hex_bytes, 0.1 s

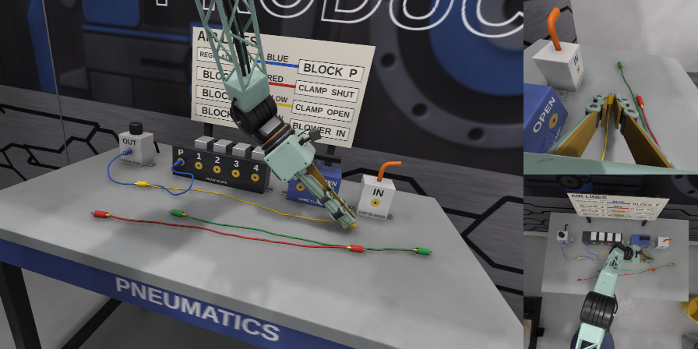R 244 342 619, 74 64 -21, -27 0 -96, 13. Camera 1241, 4 38 92, 99 -11 0

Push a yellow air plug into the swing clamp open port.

8DF82B86D88E7FF786FFF
